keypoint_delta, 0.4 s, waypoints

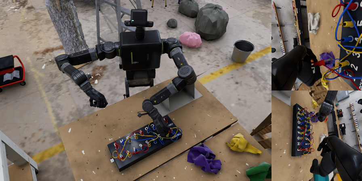R -260 1031 716, -8 91 -42, 98 0 -19, 16, tips 17 25 106, 17 69 108, 6 43 74, -10 41 66, -22 39 60. L 178 1178 637, 72 69 8, -2 -8 100, 3, tips 18 -34 106, 19 -58 108, 6 -45 63, -10 -43 56, -22 -42 50. Base. Camera 1365, -2 77 64, 100 3 0

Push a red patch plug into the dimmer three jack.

R500500500495500501504500499t500500500i500501499m500500500r500500500l500500500 L483547489513478520521474530t502484491i503517489m500500500r500500500l501500500 B500500500
